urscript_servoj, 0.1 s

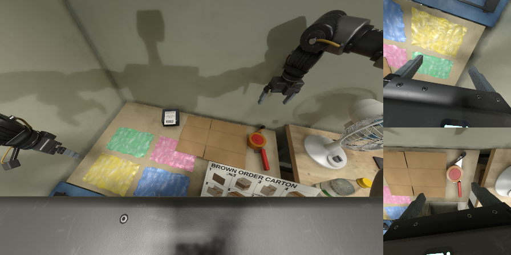R joints 105 44 -108 86 -84 11 131, 564 -386 349, 0 0 -100, 0 -100 0, 110. L joints -13 104 -11 119 -58 2 107, 335 544 272, 7 -6 -100, 22 97 -4, 110. Torso joints 900. Base. Head 0 56. Camera 121 0 784, 56 0 -83, 0 -100 0
servoj([1.8313, 0.7608, -1.8767, 1.4950, -1.4611, 0.1971, 2.2868]) # right
rq_move(0) # right
servoj([-0.2185, 1.8138, -0.1905, 2.0716, -1.0096, 0.0328, 1.8608]) # left
rq_move(0) # left
set_torso([0.900])
set_base([0.000, 0.000, 0.0000])
set_head([0.0012, 0.9773])

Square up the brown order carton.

servoj([1.8297, 0.7607, -1.8771, 1.4951, -1.4598, 0.1956, 2.2873]) # right
servoj([-0.0756, 1.7408, -0.2981, 2.0589, -1.0253, 0.0251, 1.6841]) # left
set_head([0.0036, 0.9781])
